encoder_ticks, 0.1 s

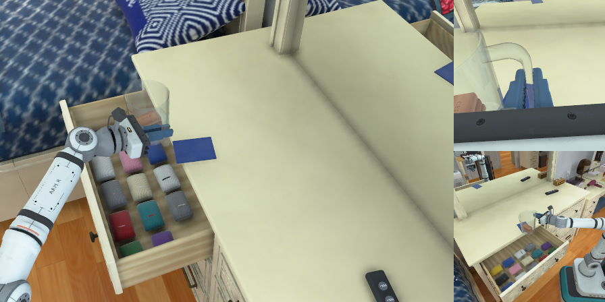R joints -6 -9 94 -67 48 71, 571 -102 435, 76 -61 -24, -63 -78 1, 9. Torso joints 136. Camera -161 -495 1310, 63 19 -75, 36 -93 6
1983,1951,3121,1284,2591,2852,9,136

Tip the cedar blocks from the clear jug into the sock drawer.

1901,1946,3139,1229,2713,2905,0,136
